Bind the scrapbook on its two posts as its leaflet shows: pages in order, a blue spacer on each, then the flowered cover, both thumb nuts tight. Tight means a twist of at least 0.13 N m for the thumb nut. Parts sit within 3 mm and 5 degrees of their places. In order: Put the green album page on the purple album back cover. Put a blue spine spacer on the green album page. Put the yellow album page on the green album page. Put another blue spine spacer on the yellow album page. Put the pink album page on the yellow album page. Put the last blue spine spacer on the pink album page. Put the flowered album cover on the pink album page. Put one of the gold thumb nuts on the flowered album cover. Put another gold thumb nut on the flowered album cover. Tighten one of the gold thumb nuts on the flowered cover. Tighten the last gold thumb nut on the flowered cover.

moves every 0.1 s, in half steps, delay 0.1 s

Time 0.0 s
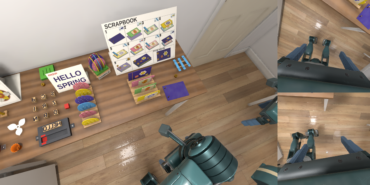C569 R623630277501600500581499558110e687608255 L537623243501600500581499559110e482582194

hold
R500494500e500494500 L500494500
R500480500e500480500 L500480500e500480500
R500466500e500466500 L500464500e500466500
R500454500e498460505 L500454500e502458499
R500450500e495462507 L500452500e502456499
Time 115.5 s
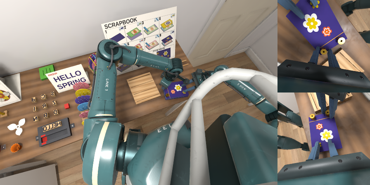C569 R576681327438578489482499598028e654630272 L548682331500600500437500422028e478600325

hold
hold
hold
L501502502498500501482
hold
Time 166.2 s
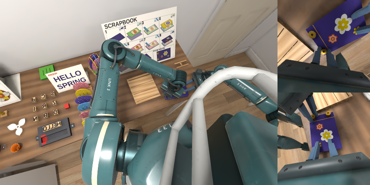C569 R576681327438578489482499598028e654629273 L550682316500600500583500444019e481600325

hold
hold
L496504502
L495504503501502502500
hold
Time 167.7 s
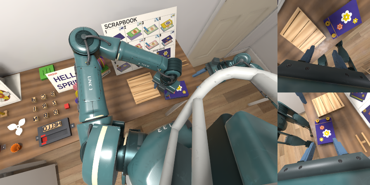C569 R587660329439579489482500598060e658620270 L535657313501600500582499442060e462584320

R503498501
hold
hold
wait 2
R501502502
hold
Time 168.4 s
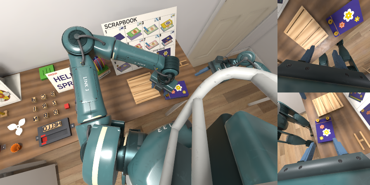C569 R588658329439579489482500598060e659619270 L533655313500600499582499442060e460584320

R500502500
hold
hold
hold
hold
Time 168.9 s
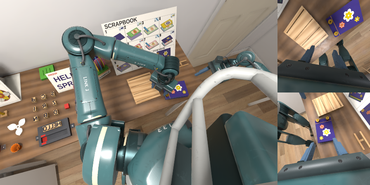C569 R588658329439579489482500598060e658619270 L533655313500600499582499442060e460584320

hold
hold
hold
hold
hold
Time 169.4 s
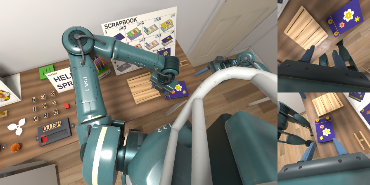C569 R588658329439579489482500598060e658619270 L533655313500600499582499442060e460584320

done
